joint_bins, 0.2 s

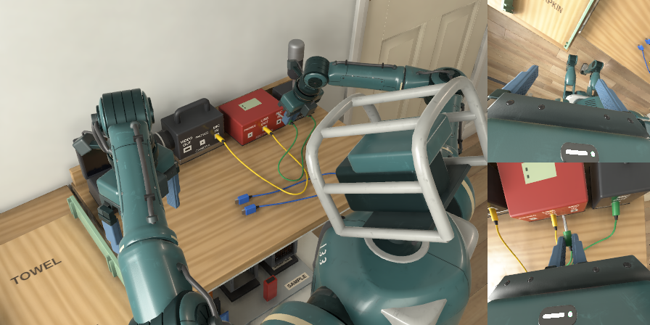R joints 123 74 -120 102 82 -71 43, 504 -434 89, 40 -11 -91, -26 -97 0, 13. L joints -11 144 46 93 146 -104 38, 347 230 360, 0 0 -100, 0 -100 0, 110. Torso joints 254. Base. Camera -124 591 988, 46 -59 -66, -80 -60 -1

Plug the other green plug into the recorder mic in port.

122 133 120 126 121 141 129 1 128 128 128 128 128 128 128 255 128 128 128 128
